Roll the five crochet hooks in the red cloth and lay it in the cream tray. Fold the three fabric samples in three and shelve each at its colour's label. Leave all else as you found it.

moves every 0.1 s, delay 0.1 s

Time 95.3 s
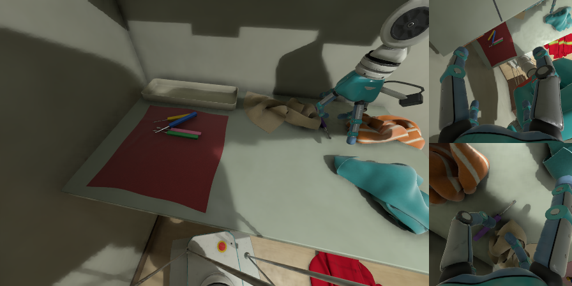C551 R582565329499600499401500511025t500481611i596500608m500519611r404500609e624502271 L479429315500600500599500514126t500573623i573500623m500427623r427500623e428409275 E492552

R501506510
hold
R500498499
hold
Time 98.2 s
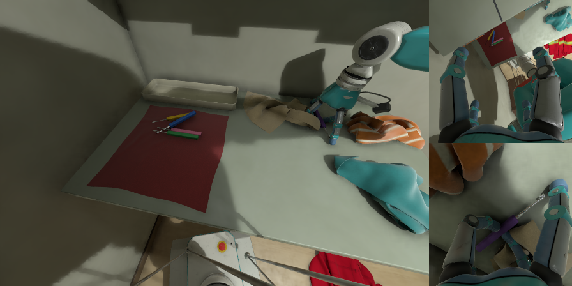C551 R583576335500600500401500511009t500490611i591500613m500512611r409500613e619506274 L479429315500600500599500514126t500573623i573500623m500427623r427500623e428409275 E492552

Ri494500504
hold
R500495499
R501492499i494500504r503500502
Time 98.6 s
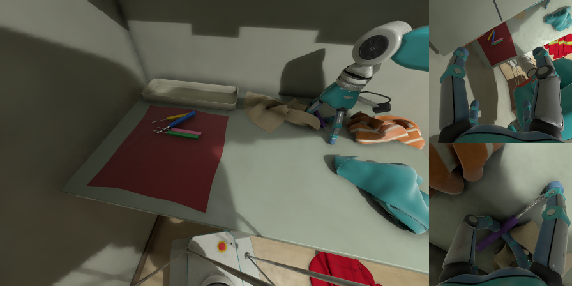C551 R583575335500600500401500511009t500490611i588500615m500512611r411500614e619506274 L479429315500600500599500514126t500573623i573500623m500427623r427500623e428409275 E492552

R500490500i494500503
R499488500i495500503
R500488500
R500489499
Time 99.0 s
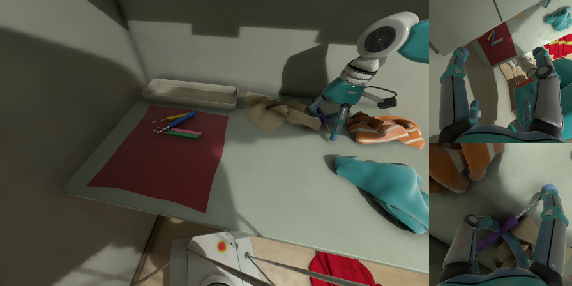C551 R583572335500600500401500511009t500490611i583500618m500512611r416500618e620505274 L479429315500600500599500514126t500573623i573500623m500427623r427500623e428409275 E492552

R500493499
Rt500503498m500495497r496500497
R500498500i499500501
Ri501500500r495500496
hold
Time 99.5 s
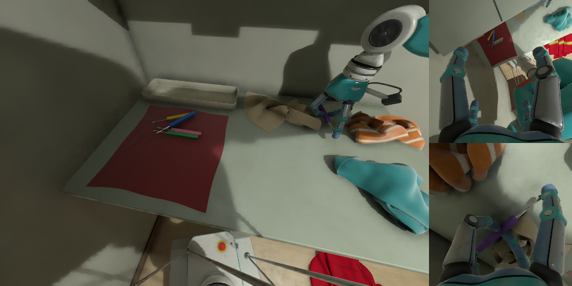C551 R583570335500600500401500511009t500490612i584500618m500512611r416500618e620504274 L479429315500600500599500514126t500573623i573500623m500427623r427500623e428409275 E492552

hold
R500493496i501500499
R501485491
R498482480500501500500
R492486468500503500500i499500501
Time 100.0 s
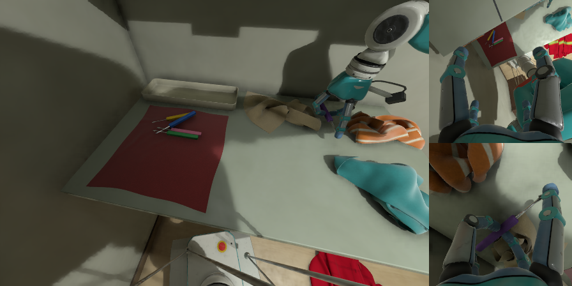C551 R583567333500600500401500511009t500490612i585500617m500512611r415500618e622503273 L479429315500600500599500514126t500573623i573500623m500427623r427500623e428408275 E492552

R487491461500507500500i498500501
R483494459500510500500m500494497
R479494464500513500500i499500500r496500497
R475494473500516500500i498500501
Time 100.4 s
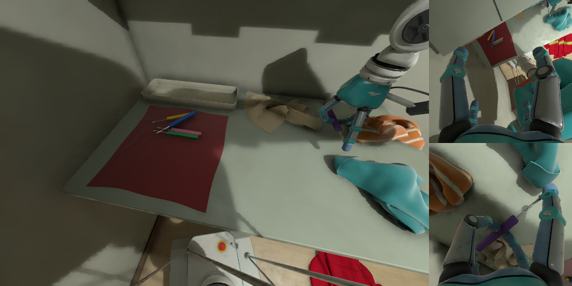C551 R578563318500600500402500520009t500490612i584500617m500512612r415500618e627503265 L479428315500600500599500514126t500573623i573500623m500427623r427500623e428409275 E492552

R472494481500517501500t500504497i497500502m500494496r497500498
R471495487499518501500
R470495491499518500500i497500502e479521504
R469495493500518500500i497500502
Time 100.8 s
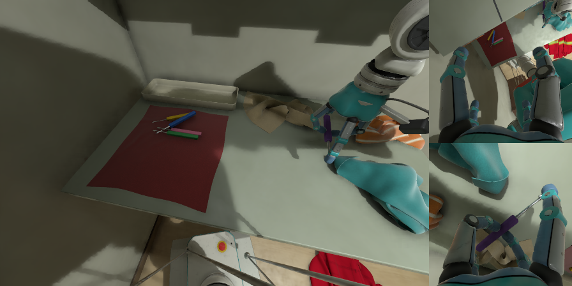C551 R567562309500600500410500544009t500490611i584500618m500512611r414500617e624509264 L479429315500600500599500514126t500573623i573500623m500427623r427500623e428409275 E492552

R469495495500518500500
R468495497500518500500e475514512
R466496498500518500500e476506518
R465496498500518500500e478500522
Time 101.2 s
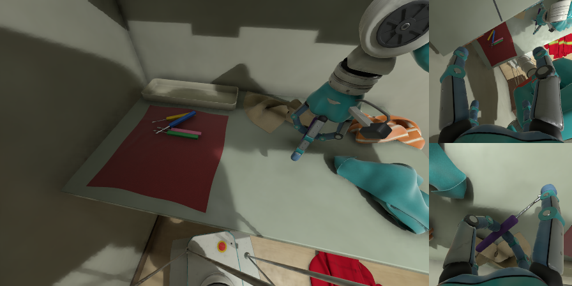C551 R553560307500600500426500567009t500490611i583500618m500512611r413500616e613517267 L479428315500600500599500514126t500573623i573500623m500427623r427500623e428408275 E492552

R464496500500518500500e477497524
R464497502500518500500e475495525
R463497504500518500500e473494525
R461498504500518500500e467500519
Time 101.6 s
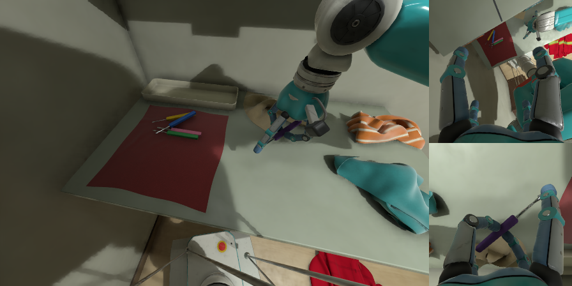C551 R537559307500600500446500584009t500490611i583500618m500512611r413500616e602516277 L479428315500600500599500514126t500573623i573500623m500427623r427500623e428408275 E492552

R458498505500518500500e462504515
R457497506500518500500e461499517
R456497507500517501500e460497515
R457499507500515501500
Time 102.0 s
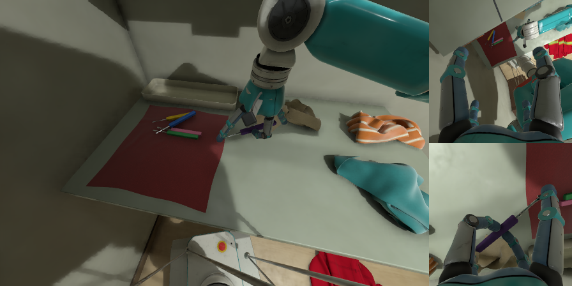C551 R519559309501600499471501596009t500490611i583500618m500512611r413500616e586515286 L479428315500600500599500514126t500573623i573500623m500427623r427500623e428408275 E492552

R457500507501514500500
R457500509501514500500
R457501510500513500500
R457502510500512500500i498500501m500493496r501500500
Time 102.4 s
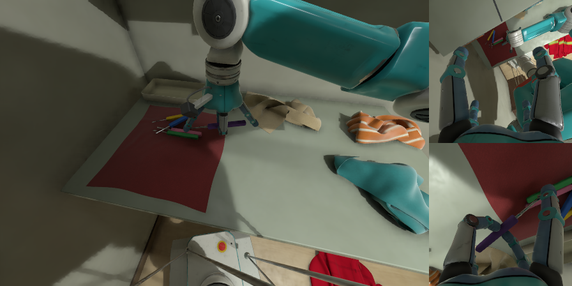C551 R500560313500600500493500600009t500490611i583500618m500512611r413500616e567515288 L479428315500600500599500514126t500573623i573500623m500427623r427500623e428408275 E492552

R457502510501512501500
R458502510501511501500
R464502508500509500500
R472501506501507500500
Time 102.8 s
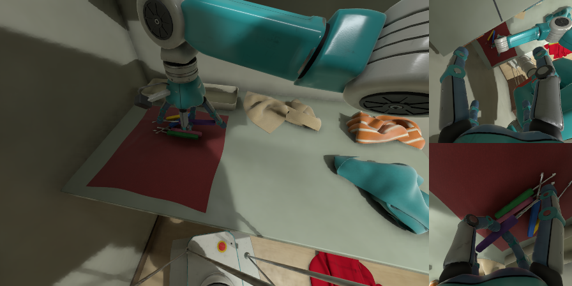C551 R481561318500600499512501599009t500490611i583500618m500512611r417500619e547510288 L479428315500600500599500514126t500573623i573500623m500427623r427500623e428408275 E492552

R483500504501504501500
hold
R500498500500500500500
hold
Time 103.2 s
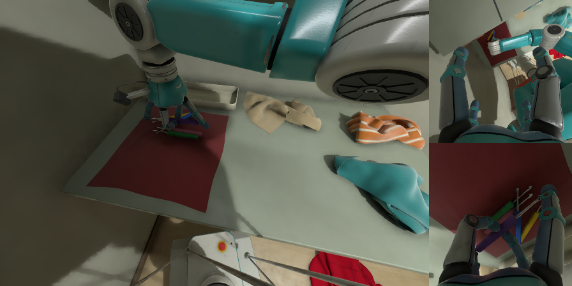C551 R473562320500600499518501598009t500490611i583500618m500512611r418500619e538506287 L479428315500600500599500514126t500573623i573500623m500427623r427500623e428408275 E492552

hold
R500501495501499500500
R500507490500496500500
R500510487500495500500
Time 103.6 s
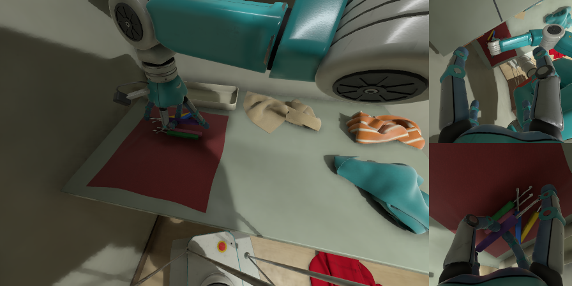C551 R473563319500600500518500598009t500490611i583500618m500512611r418500619e538506287 L479428315500600500599500514126t500573623i573500623m500427623r427500623e428408275 E492552

R500510485500494500500
R500506489
R500502495500498500500
hold
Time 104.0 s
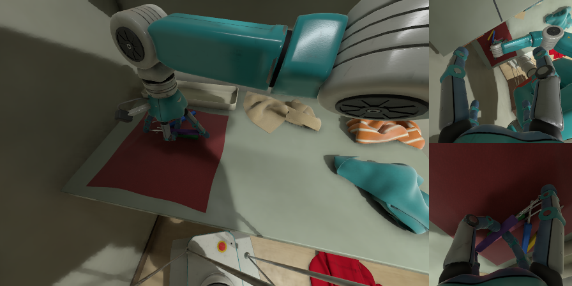C551 R473567314500600500510500599009t500490611i583500618m500512611r418500619e539510285 L479428315500600500599500514126t500573623i573500623m500427623r427500623e428408275 E492552

hold
hold
hold
R500500499
R501503499
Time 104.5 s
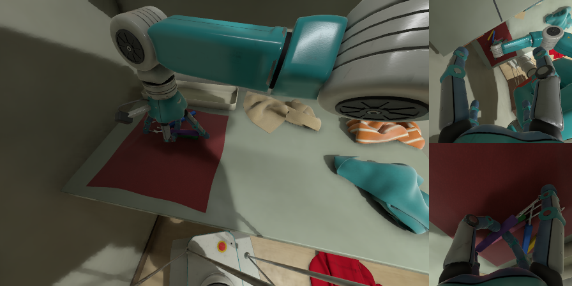C551 R473568314500600500510500600009t500490611i583500618m500512611r418500619e539510285 L479428315500600500599500514126t500573623i573500623m500427623r427500623e428408275 E492552

R501505499
R500505500
R499505499
R500504499
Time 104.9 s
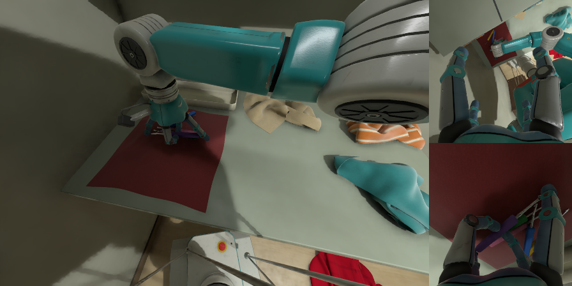C551 R473570314500600500510500600009t500490611i583500618m500512611r418500619e539510284 L479428315500600500599500514126t500573623i573500623m500427623r427500623e428408275 E492552

R500502499
hold
hold
R500498500
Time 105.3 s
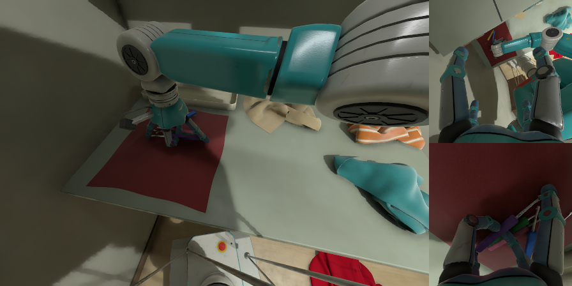C551 R473572314500600500510500600009t500490611i583500618m500512611r418500619e538510284 L479428315500600500599500514126t500573623i573500623m500427623r427500623e428408275 E492552

Rt500503498m500495497r496500498
Rt500501499i499500500m500498499r499500499
Rt500499500i500500501m500501500r501500500
Rt500498500m500502500r501500501
Rt500497500m500503500
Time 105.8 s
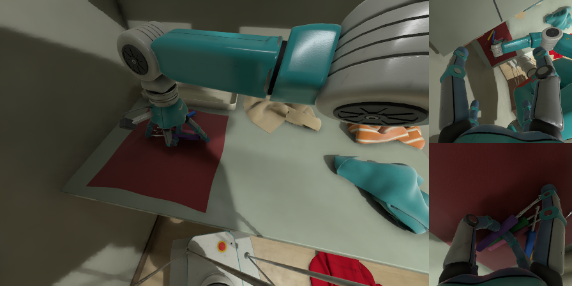C551 R473572314500600500510500600010t500489612i583500618m500513612r417500619e538510284 L479428315500600500599500514126t500573623i573500623m500427623r427500623e428408275 E492552

Rt500496500i499500500m500504500r499500500
Rt500495500i504500497r494500496
Ri506500496m500502500r491500493
Ri510500493
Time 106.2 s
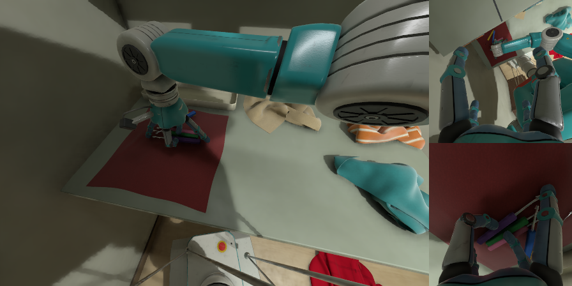C551 R473572314500600500510500600018t500485612i583500618m500516612r416500618e538510284 L479428315500600500599500514126t500573623i573500623m500427623r427500623e428408275 E492552

Ri508500494r495500496
Rr496500497
Ri503500497r491500493
Ri503500497
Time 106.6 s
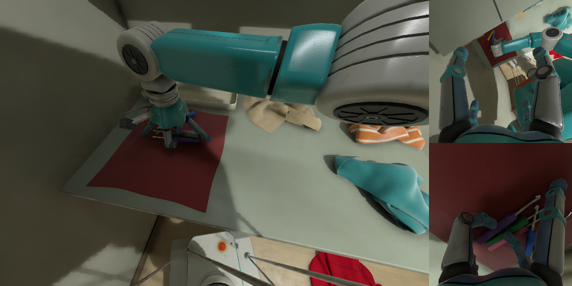C551 R473572314500600500510500600021t500483612i592500612m500517612r411500615e538510284 L479428315500600500599500514126t500573623i573500623m500427623r427500623e428408275 E492552

Ri503500497r494500495
Ri504500496
hold
hold
